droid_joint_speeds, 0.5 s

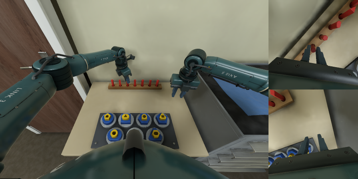R joints 77 51 -79 107 -101 92 63, 455 -226 118, 5 -1 -100, -15 -99 0, 31. L joints 84 6 -99 42 -81 69 -25, 629 47 68, 10 -18 -98, -87 -50 0, 19. Torso joints 385. Base. Head 0 46. Camera 110 0 514, 70 0 -72, 0 -100 0

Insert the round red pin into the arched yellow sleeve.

[0.12, -0.74, -0.08, -1.04, -0.27, -0.09, 0.41, 0.72, 0.00, 0.00, 0.00, 0.00, 0.00, 0.00, 0.00, 1.00, 0.000, 0.000, 0.000, 0.000, 0.00, 0.00]
